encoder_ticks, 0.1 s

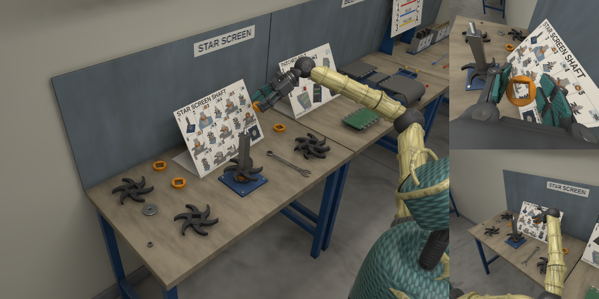R joints 141 74 63 92 130 62 -34, 762 -479 273, 57 58 -58, 74 -67 7, 56. Torso joints 329. Base. Camera 212 806 1062, 39 -70 -60, -87 -49 0
3650,2885,2761,3090,3526,2759,1656,56,329,0,0,2048

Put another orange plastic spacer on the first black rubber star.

3650,2864,2775,3112,3559,2750,1656,47,329,0,0,2048
